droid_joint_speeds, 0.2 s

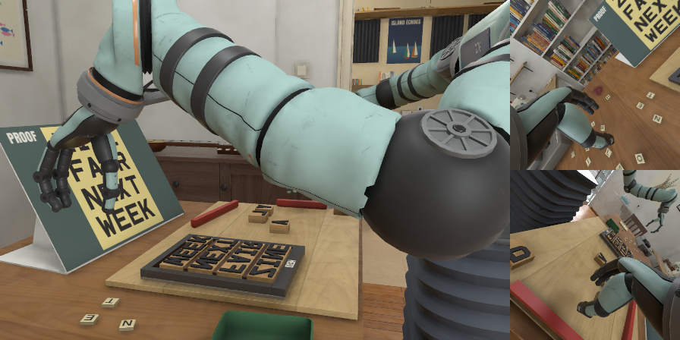R joints 48 73 -54 88 141 -78 -61, 458 -314 82, 0 0 -100, -7 100 0, 42, tips 13 12 105, 18 66 105, 3 67 105. L joints 39 55 -8 98 78 -98 52, 570 363 202, 0 0 -100, -100 0 0, 48, tips 13 -9 105, 18 -70 105, 4 -70 105. Torso joints 236. Base. Camera 261 720 313, 28 -94 -17, -96 -29 0

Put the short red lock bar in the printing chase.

[-0.12, 0.23, -0.02, -0.13, 0.28, -0.10, -0.36, 0.48, 0.000, 0.000, 0.000, 0.000, 0.000, 0.000, 0.000, 0.000, 0.000, 0.00, -0.01, 0.00, -0.01, -0.01, 0.01, -0.01, 0.39, 0.000, 0.000, 0.000, 0.000, 0.000, 0.000, 0.000, 0.000, 0.000, 0.003, 0.000, 0.000, 0.00]
